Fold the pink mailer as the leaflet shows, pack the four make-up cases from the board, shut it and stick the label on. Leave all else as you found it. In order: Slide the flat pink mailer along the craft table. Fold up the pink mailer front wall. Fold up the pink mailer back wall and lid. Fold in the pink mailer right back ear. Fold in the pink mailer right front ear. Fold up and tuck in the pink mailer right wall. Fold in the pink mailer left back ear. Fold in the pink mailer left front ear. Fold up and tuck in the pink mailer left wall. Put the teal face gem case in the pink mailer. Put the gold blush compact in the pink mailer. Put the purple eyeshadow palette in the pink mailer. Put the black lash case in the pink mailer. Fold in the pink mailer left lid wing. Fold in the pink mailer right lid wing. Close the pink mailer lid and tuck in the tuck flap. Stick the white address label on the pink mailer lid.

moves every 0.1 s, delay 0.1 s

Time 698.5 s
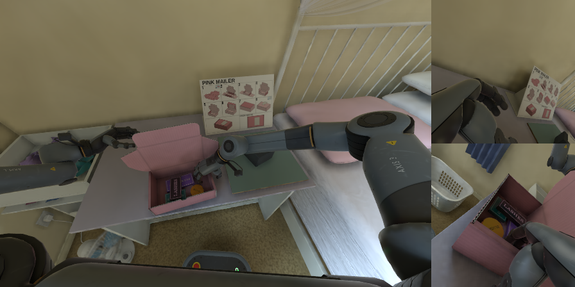C548 R494646330503600507401504483061t517507624i527582624m506587625r484587621e587554304 L417604352595532507510494401047t517485623i526422625m506422625r485421621e377534256 E503548

Ri499491500 L490500510
Ri500495501 L495500507
Ri500499501 L498500505
R505511500i500503501
Ri500505501 L500501502
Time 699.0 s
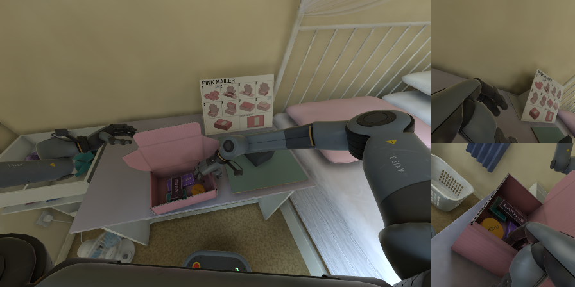C548 R495646331504600507402505484057t517507624i526575624m506587625r484587621e586553304 L413604355595532507510494401047t517485623i526422625m506422625r485421621e377535260 E503548

Ri501507501
Ri501509502
Ri501511501
Ri501512501
Ri501514501
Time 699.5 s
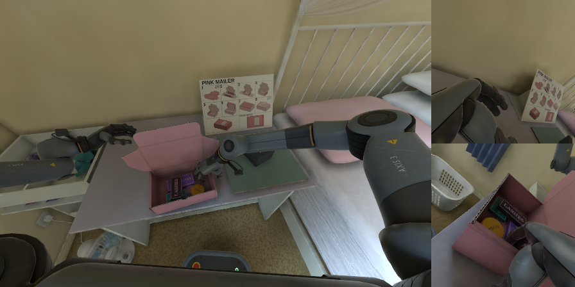C548 R495646331504600508402505483058t517507624i526577624m506587625r484587621e586553304 L413604355594532508510494401047t517485623i526422625m506422625r485421621e377535260 E503548

R502511499i501515501
Ri502517500
R501511499i502518499
R500510499i502519499
Ri502520499 L497502501
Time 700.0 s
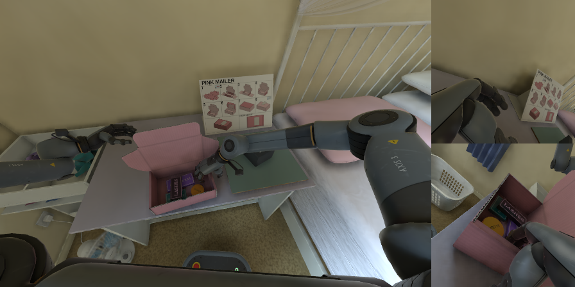C548 R495645331504600507402506483060t517507624i527580625m506587625r484587621e586553304 L413604355594532508510494401047t517485623i526422625m506422625r485421621e377535260 E503548

Ri502521499
Ri502519498
hold
hold
Ri501506499
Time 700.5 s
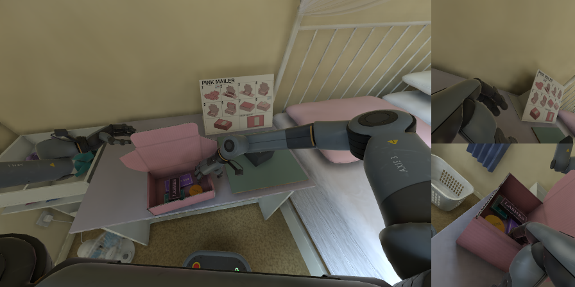C548 R495646331504600507402505483068t517507624i528596624m506587624r484587621e586553303 L413604355594532508510494401047t517485623i526422625m506422625r485421621e377535260 E503548

R501509499i500501500
R502509499i500497501
R502510499i499494501
R502508500i499491502
R502507502i499489502
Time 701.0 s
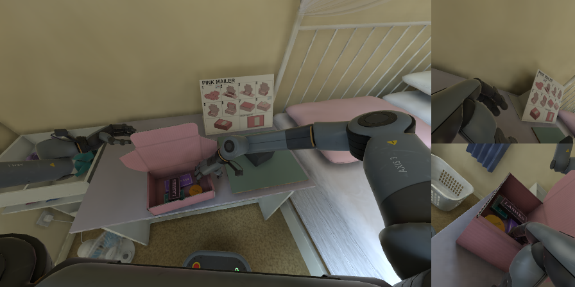C548 R495646331504600508402505483069t517507623i528599623m506586624r484587621e587554303 L413604355594532508510494401047t517485623i526422625m506422625r485421621e377535260 E503548

R503506504i499487502m500502501
R504506507i498484501
R504506509i498483501
R504507509i498483500
R504507510i499485500
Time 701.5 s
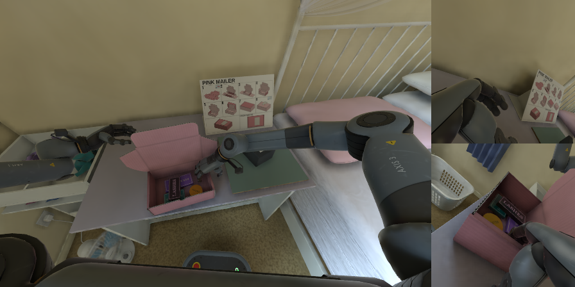C548 R495646333504600507402505483066t517507623i528591624m506587625r484587621e586554304 L413604355594532508510494401047t517485623i526422625m506422625r485421621e377535260 E503548

R504506510i499487500
R504506509i499489501
R504506509i499492501
R504506507i499495501
Ri500497500m500499499
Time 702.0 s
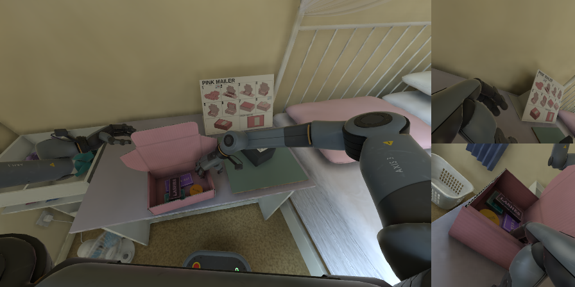C548 R496645336505600507402506483061t517507623i527581625m506588625r484587621e585555304 L413604355594532508510494401047t517485623i526422625m506422625r485421621e377535260 E503548

Ri500499500
Ri500500501
Ri500501500
Ri500502500
R503505501t500501500i500501500m500499500r500498500
R504494493i500501500
R506480484i500501500
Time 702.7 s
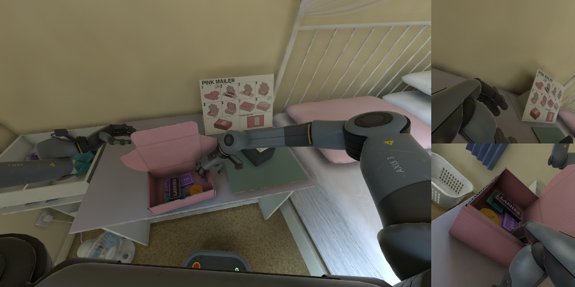C548 R497645336506600508402507483061t517507624i527583625m506587624r484586621e585554304 L413604355594532508510494401047t517485623i526422625m506422625r485421621e377535259 E503548

R505466480i500502500
R505462481
R504462484
R501462486i500501500
R495464489500502506500
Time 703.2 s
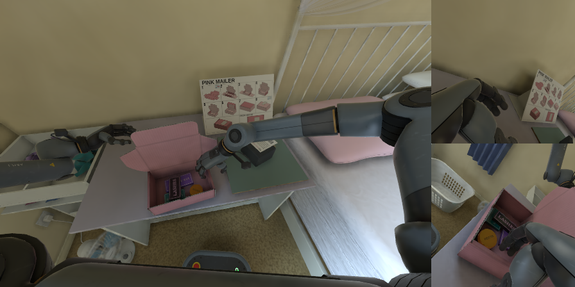C548 R499627327507599509402508483061t517508624i527585625m506586624r484585621e592540300 L413604355594532508510494401047t517485623i526422625m506422625r485421621e377535259 E503548

R488466491500505512500
R486467492500506516500
R485468493501506516500
R483468494500507516500
R480468495500508515500
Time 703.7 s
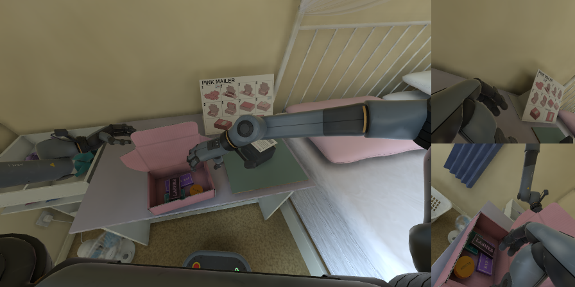C548 R491609322484598511401485492061t517508624i527585625m506586624r484585621e600536294 L413604355594532507510494401047t517485623i526422625m506422625r485421621e377535259 E503548

R479467496500508515500
R479466495499509515500 L500500500
R480467496499509514500
R479468498499509513500
R478469500498510512500
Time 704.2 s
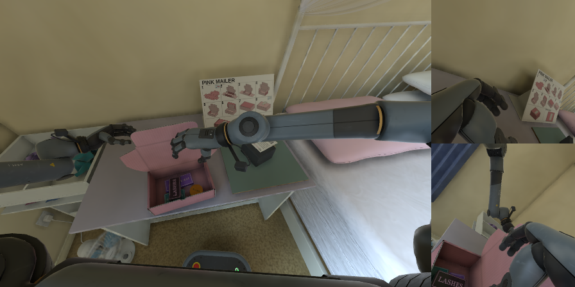C548 R479590320461591514409459508061t517508624i527585625m506586624r484585621e603536291 L413604355594532508510494401047t517485623i526422625m506422625r485421621e377535259 E503548

R478470500498510512500
R486480500499507508500
R495493499
hold
hold
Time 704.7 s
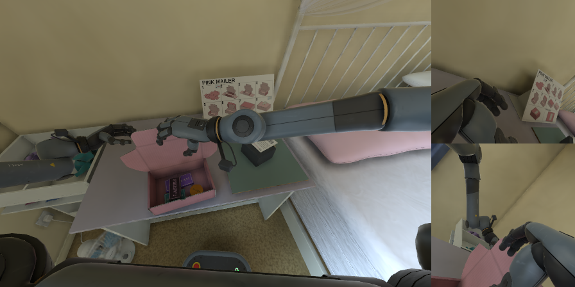C548 R472580320451585517417448520061t517508624i527585625m506586624r484585621e600529292 L413604355594532508510494401047t517485623i526422625m506422625r485421621e377535259 E503548

R500500501
R498498501500500501500
R494493503500501503500
R489485507499503505500
R483477511499506508500
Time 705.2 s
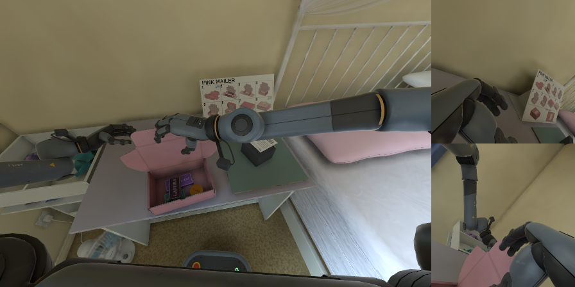C548 R470578321448584518419445521061t517508624i527585625m506586624r484585621e599530293 L413604355594532508510494401047t517485623i526422625m506422625r485421621e377535259 E503548

R478470515499508511500e487501509
R474464520498510513500e485506512
R474462524496513514500e482506513
R475460527495515514500e479504514
R477463530493518513500e476505514
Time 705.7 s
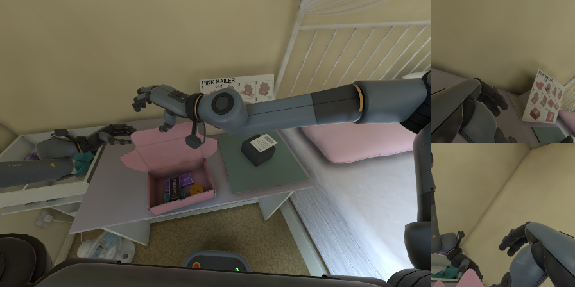C548 R457559332435572525438431538061t517508624i527585625m506586624r484585621e592529298 L413604355594532508510494401047t517485623i526422625m506422625r485421621e377535259 E503548

R479468531491520511500e473505514
R482478529488521507500e471506513
R485487526486521503500e470506512
R488499520484520499500e470506511
R491509512482518495500e470506509
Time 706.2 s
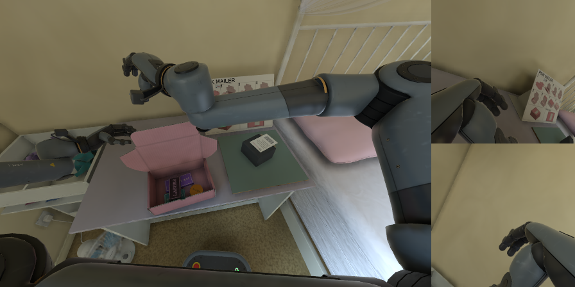C548 R447547347437570533466437570061t517508624i527585625m506586624r484585621e577532305 L413604355594532508510494401047t517485623i526422625m506422625r485421621e377535259 E503548

R495518504481515490500e471506507
R499524497481512486500e474507505
R502526491482509483500e476506504
R504527484483505482500e479505503
R504524480484501484500e483504502
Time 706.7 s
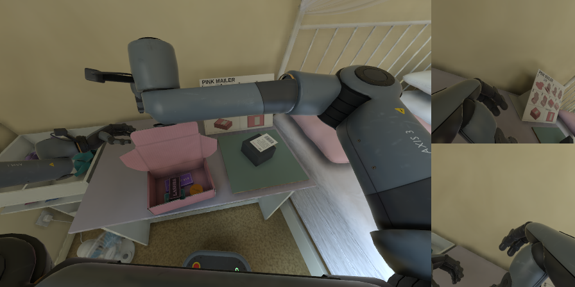C548 R447559346462591517475472593061t517508624i527585625m506586624r484585621e563535309 L413604355594532508510494401047t517485623i526422625m506422625r485421621e377535259 E503548

R504520478486499486500e485503501
R504515481489499488500e488503501
R503509485492498491500e491502501
R502505491495498495500e495501500
Re498501500
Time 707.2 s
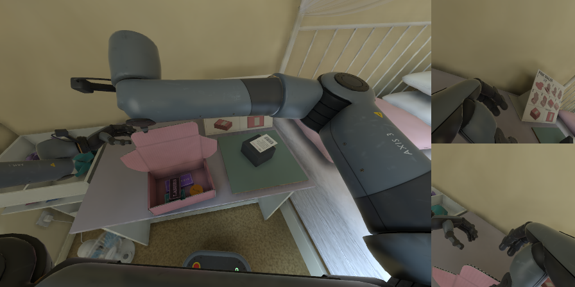C548 R450568335482598496470499595061t517508624i527585625m506586624r484585621e556538310 L413605355594532508510494401047t517485623i526422625m506422625r485421621e377536259 E503548

R501500499499500499500
hold
hold
R499510500 L499500491501498500500
R499520500501500499500 L498500482503495500500
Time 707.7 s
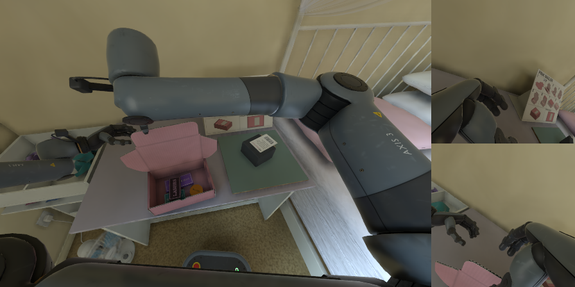C548 R450569335483598494470500595061t517508624i527585625m506586624r484585621e556538310 L413604355594532508510494401047t517485623i526422625m506422625r485421621e377536259 E503548

R499525499 L497500478504494501500
R498523499501500499500 L497499478503495501500
R498524500 L497500479503495500500
R498525500 L499500480503495500500
R498525500501500499500 L506500484502497500500
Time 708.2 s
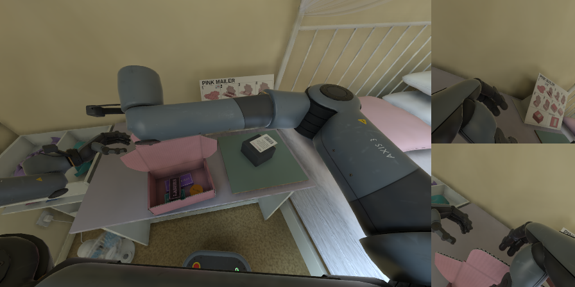C548 R449582335485599496470500595061t517508624i527585625m506586624r484585621e555543310 L411604344593532520521500402047t517485623i526422625m506422625r485421621e376532249 E503548

R499523499 L511499488501499500500
R500513499e500502500 L509500493
R500504500
hold
hold
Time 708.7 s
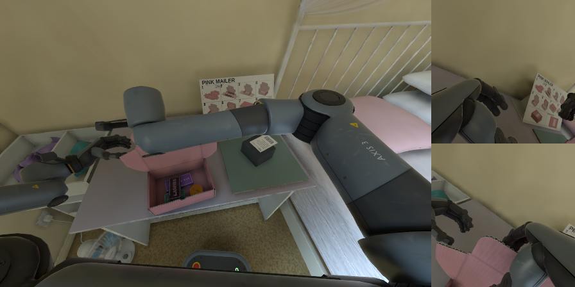C548 R448589335486599496470499595061t517508624i527585625m506586624r484585621e554546310 L414604339592532522523501403047t517485623i526422625m506422625r485421621e377530244 E503548

hold
hold
L501499499
L502498499
hold
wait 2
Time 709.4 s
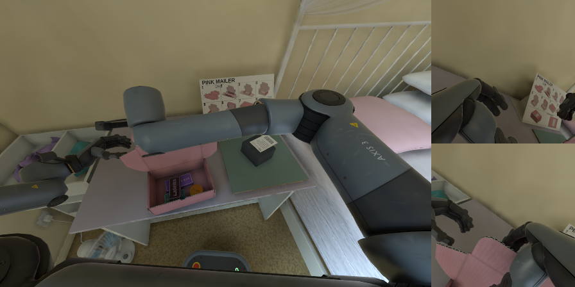C548 R448589335486599496470499595061t517508624i527585625m506586624r484585621e554546310 L415603339592532522523501403047t517485623i526422625m506422625r485421621e377530243 E503548

Rt500505500i500496500m500496500r500496500
Rm500495500r500495500
Rt500505500i500496500m500495500r500495500
Rt500504500i500495500m500495500r500495500
Rt500504500i500495500m500495500r500495500
Rt500504500i500495500m500495500r500495500
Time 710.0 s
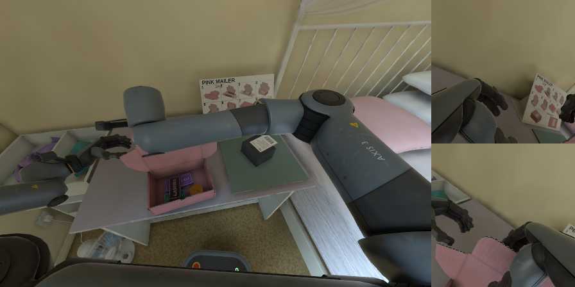C548 R448589335486599496470499595049t517514624i526579625m506579624r485578621e554546310 L415604339592532522522501403047t517485623i526422625m506422625r485421621e377530243 E503548

Rt499504500i499495500m500496500r501494500
Rt499504500i499494500m500496500r500494500
Rt500504500i499494500m500496500r501494500
Rt500504500i499494500m500496500r501494500
Rt500504500i499494500m500496500r501494500
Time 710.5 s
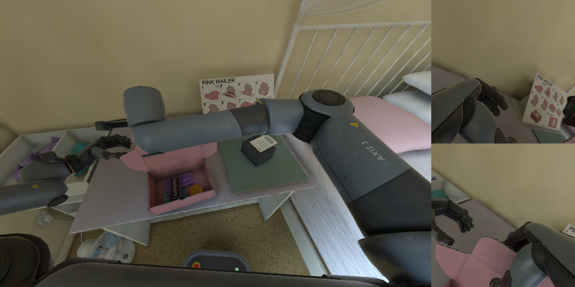C548 R448589335486599496470499595035t517520624i526570625m506572624r485569621e554546310 L415604339592532522522501403047t517485623i526422625m506422625r485421621e377530243 E503548

Rt500504500i499494500m500496500r501494500
Rt500504500i499494500m500496500r501494500
Rt500505500i499494499m500496500r501494500
Rt500505500i499494499m500496500r501494499
Rt500505500i499494500m500496500r501494499
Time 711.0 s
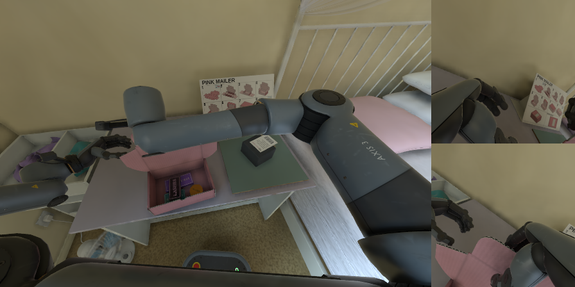C548 R448589335486599496470499595021t517526624i525561625m506566624r486560621e554546310 L415604339592532522522501403047t517485623i526422625m506422625r485421621e377530243 E503548

Rt500505500m500496500r501494500
Rt500505500i500495500m500496500
Rt500505500i499494500m500496500r500496500
Rt500505500m500496500
Rt500505500m500496500
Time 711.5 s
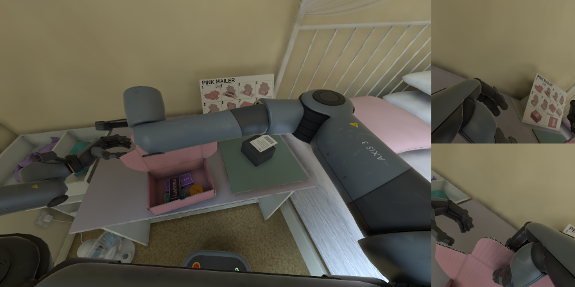C548 R448589335486599496470499595006t517534624i524553625m506560624r487552621e554546310 L415604339592532522522501403047t517485623i526422625m506422625r485421621e377530243 E503548

Rt500501500m500495500
Rm500495500
Rm500495500
Rt501507498i500496498m500500499
Rt502522492i499488495m500497498r500497499
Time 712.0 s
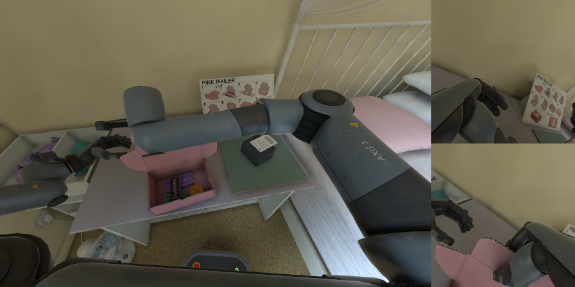C548 R448589335486599496470499595001t517534624i524552625m506553624r487552621e554546310 L415604339592532522522501403047t517485623i526422625m506422625r485421621e377530243 E503548

Rt504534484i498480491m500494496r500495498
Rt506538480i498476488m500492495r501494497
Rr501493497
Rm500492496
Ri498476487
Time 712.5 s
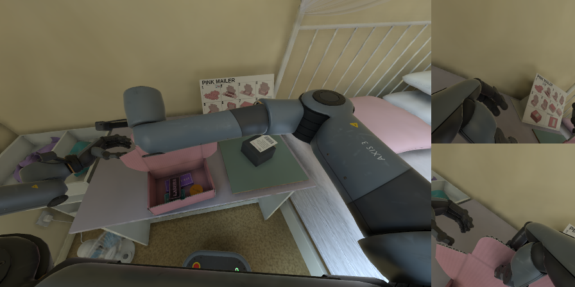C548 R448589335486599496469499595000t516538623i524551625m506552623r487552621e554546310 L415604339592532522522501403047t517485623i526422625m506422625r485421621e377530243 E503548

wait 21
L502498496500501501500
Rt507536481r501492496 L504497491500503501500
L504497488
L502498488
L503499488
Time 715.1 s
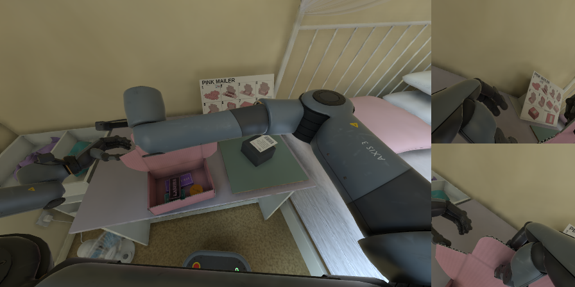C548 R448589335486599496469499595000t516538623i524551625m506552623r487551621e554546310 L416603336593532519520501402047t517485623i526422625m506422625r485421621e377529241 E503548

L505500487t500501500
L506500487
L507500488
L509500490
L510500491t500504501
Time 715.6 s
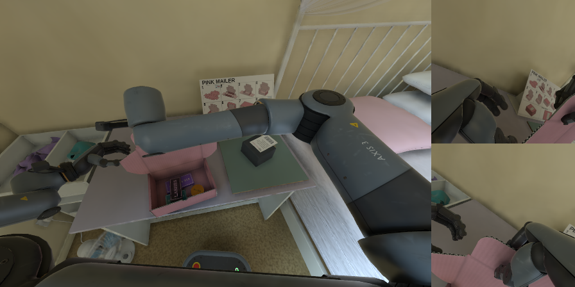C548 R448589335486599496469499595000t516538623i524550625m506552623r487552621e554546310 L418603330593532520520502402044t517483623i526422625m506422625r485421621e378527236 E503548

L511500492
L511501494t500504501
L512501495t500505500
L512501496
L512500498e500503496
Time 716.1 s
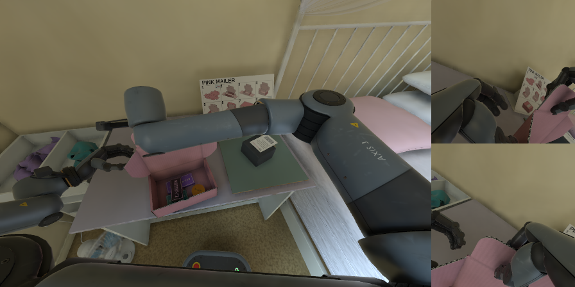C548 R449589335486599496469499595000t516538623i524550625m506552623r487552621e554546310 L423603326593532519520501402046t517484624i526422625m506422625r485421621e379526234 E503548

L511500499t499504500
L510500500
L508500500t499503500
L506500501
hold
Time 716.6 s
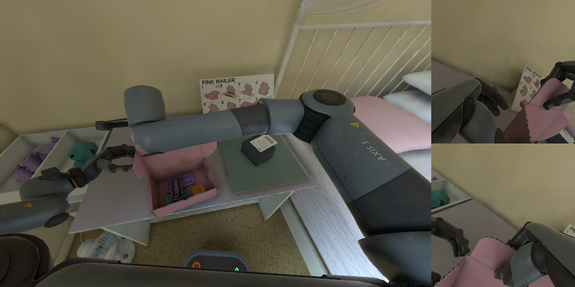C548 R449589335486599496469499595000t516538623i524550625m506552623r487552621e554546310 L428603325593532519520501402048t517486624i526422625m506422625r485421621e379527233 E503548

hold
L501500500t500501500
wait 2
Lt500500501
L503500498t500495500i500504500m500504500r500504500
L507500495t501495500i500502500m500501500
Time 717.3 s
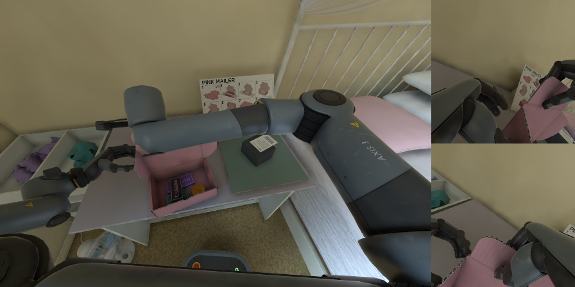C548 R449589335486599496469499595000t516538623i524550625m506552623r487552621e554546310 L429603325593532519520501402048t516486624i526422625m506422625r485422621e378527233 E503548

L510500495t501490498i500505499m500503499
L512500497t501485498i499508499m500505499
L512500500t501486498i499509499m500506499
L512500502t500505501i500498501m500500501
Rt509536481i498478489r501491495 L513500504t500511502i500497501m500497501
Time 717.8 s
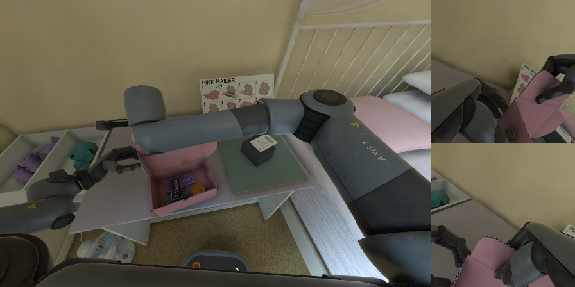C548 R449589335486599496469499595000t516538623i524550625m506552623r487552621e554546310 L433603324593532519520501402026t517471622i526428624m506428624r485425621e379527232 E503548

L514499505t500514502i500496501
L510499504t501509501
L505500502i500499500
Lt501501500i500501500
L500500500t501499500
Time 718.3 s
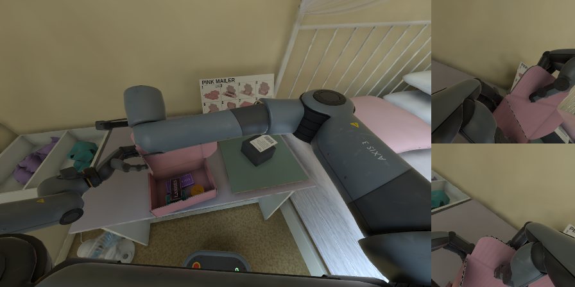C548 R449589335486599496469499595000t517538623i524550625m506552623r487552621e554546310 L438603326593532519520501402046t517487624i526424625m506425625r485425621e378528235 E503548

Lt501497500
L502500500t500498500i499507500m500505500r500504500
L505500500
L507499501t500498499i500501499m500505500r500504500
L508500503t501492499i500504499m500500499r500505500
L508500505t501486498i499507498m500501499
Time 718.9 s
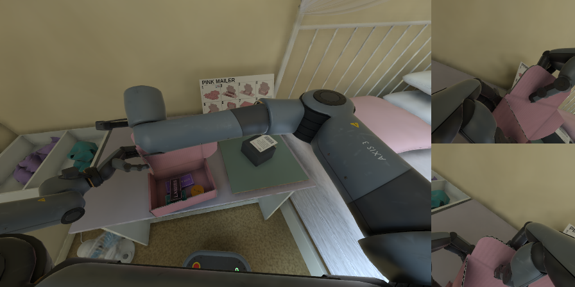C548 R449589335486599496469499595000t517537623i524550625m506552623r487552621e554546310 L439603326593533520520501402042t516486624i526427625m506428625r485429621e378528235 E503548

L507500506t502482497i499510498m500503499
L505499504i499509498r500502500
Ri498477488r501493496 Lt501489498i499510498m500505499
L502500500t500493499i499510499r500501500
Li499510498m500504499r500501500
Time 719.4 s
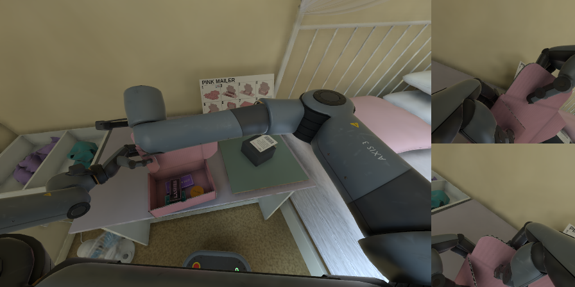C548 R449589335486599496469499595000t517538623i524550625m506551623r487551620e554546310 L441603328593532519520501402023t518472622i525433624m506432624r486434621e377529237 E503548

Lt500493499i499510498m500504500r500501500
L502500499500501500500t500494499i499508499
Lt499498499i500506499
Lt499502500i500504499m500501500
Lt499503501i500503500m500499500
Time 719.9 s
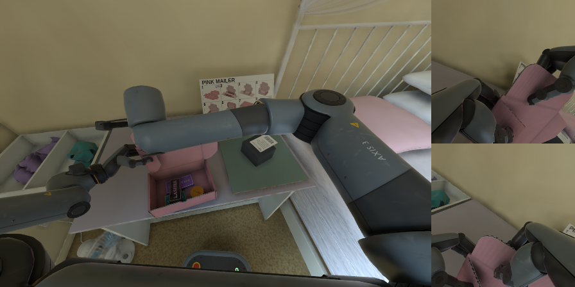C548 R449589334486599496469500595000t517537623i524550625m506551623r487551620e554546310 L441603328593532519520501402017t517469622i525435624m506436624r486435621e377529238 E503548

Lt499503501i500502500
Lt500503501i500502500
Lt500502500
Lt501502500i500502499
Lm500499500r500499500
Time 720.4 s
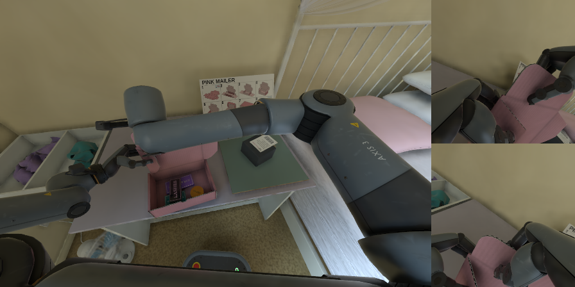C548 R449589335486599496469499595000t517537623i524550625m506551623r487551620e554546310 L441603328593532519520501402024t516474623i525434625m506434624r486435621e377529238 E503548

Li500502500
hold
Lt500497500i500505499m500501500
L501500501t501493499i499508498m500503500
L499500503t501487497i499511497m500504499r500501500
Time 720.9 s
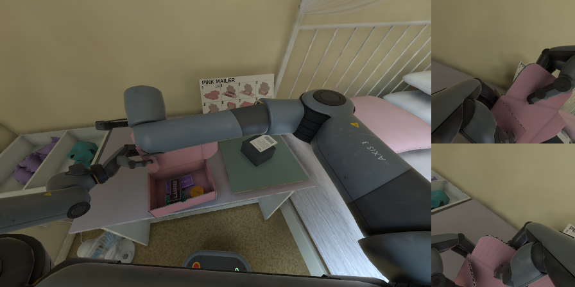C548 R449589335486599496469499595000t517537623i524550625m506551623r487551620e554546310 L441603328593532519520501402026t516476623i525433625m506433624r486434621e377529238 E503548

Lt501487497
L499500501t501488497i499510497m500504499
Lt501493499r500501500
Lt500496499
Lt500498500i500506499m500502500
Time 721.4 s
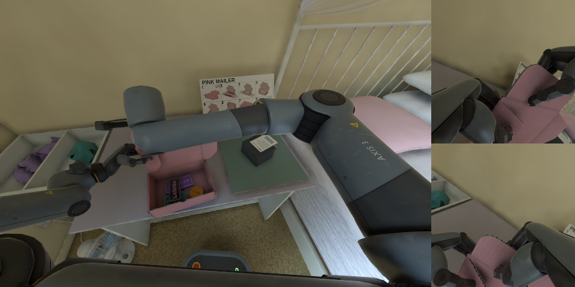C548 R448589334486599496469499595000t517537623i524550625m506551623r487551620e554546310 L441603329593532519520501402011t517466621i525439624m506439623r486435621e377529238 E503548

Lt499501500i500504499m500501500
Lt499503501i500503500m500500501
Lt499504501i500502500m500499501
Lt500503501
Li500502499
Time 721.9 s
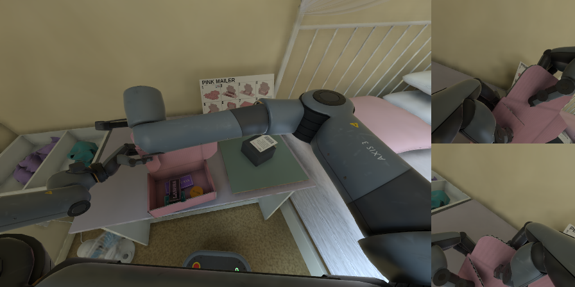C548 R448589335486599496469499595000t517537623i524550625m506551623r487551620e554546310 L441603329593532519520501402015t516470623i525438625m506438624r486435621e377529238 E503548

Lt501501500
Lm500499500r500499500
Lt500501500i500502500
Rt506536481r500494497
hold
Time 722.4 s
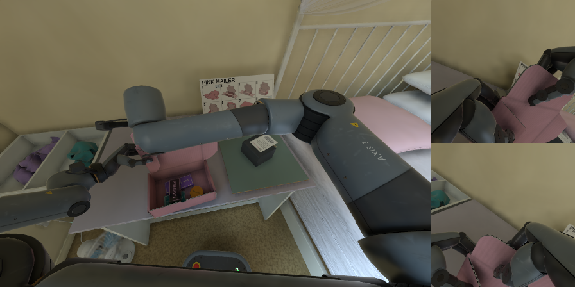C548 R449589335486599496469499595000t517537623i524550625m506551623r487551620e554546310 L441603329593532519519501402019t516473623i525437625m506437624r486435621e377529238 E503548

hold
R500500502 L501500501r500499500
R499500504 L500500503
R499500506 L500500506
R500499508 L500500508
